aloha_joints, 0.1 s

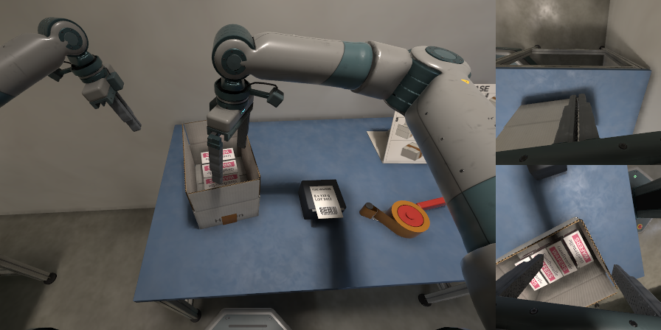R joints 89 14 -82 107 94 -93 26, 502 46 1039, -6 8 -100, -92 39 8, 128. L joints 79 52 -69 89 91 -93 -42, 658 346 1018, 4 -20 -98, 98 22 -1, 4. Torso joints 741. Base. Head 0 50. Camera 134 2 1461, 64 0 -77, 0 -100 0
[1.371, 0.909, -1.205, 1.555, 1.586, -1.624, -0.724, 0.03, 1.556, 0.244, -1.435, 1.861, 1.643, -1.618, 0.452, 1.00, 0.741, 0.000, 0.000, 0.000, -0.001, 0.874]

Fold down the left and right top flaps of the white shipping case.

[1.404, 0.801, -1.253, 1.436, 1.567, -1.594, -0.734, 0.00, 1.548, 0.279, -1.413, 1.890, 1.630, -1.606, 0.250, 1.00, 0.735, 0.000, 0.000, 0.000, -0.001, 0.874]
